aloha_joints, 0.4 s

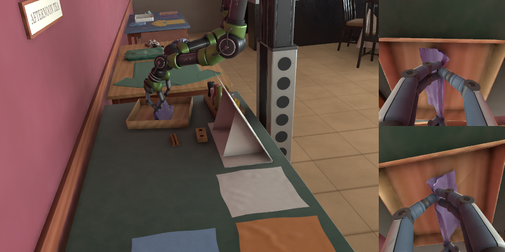R joints -12 -12 92 -23 -47 -143, 432 -180 90, -1 0 -100, -97 26 2, 0, tips 0 -18 144, 12 -4 144, -12 -2 145. L joints -32 4 76 -16 -44 -155, 479 -8 90, -2 1 -100, 96 -26 -2, 0, tips 0 1 143, 12 -9 146, -12 -9 146. Torso joints 840. Base. Camera 450 1635 743, -7 -90 -42, -99 11 -7
[-0.564, 0.072, 1.326, -0.273, -0.760, -2.707, 0.00, 0.000, 0.001, 0.143, 0.012, -0.009, 0.146, -0.012, -0.009, 0.146, -0.201, -0.207, 1.613, -0.397, -0.816, -2.493, 0.00, 0.000, -0.018, 0.144, 0.012, -0.004, 0.144, -0.012, -0.002, 0.145, 0.840, 0.000, 0.000, 0.000]

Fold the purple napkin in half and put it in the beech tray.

[-0.547, 0.156, 1.173, -0.280, -0.688, -2.703, 0.00, 0.000, -0.009, 0.138, 0.012, 0.003, 0.141, -0.012, 0.002, 0.142, -0.165, -0.137, 1.501, -0.389, -0.764, -2.515, 0.00, 0.000, -0.007, 0.140, 0.012, -0.011, 0.140, -0.012, -0.010, 0.141, 0.840, 0.000, 0.000, 0.000]
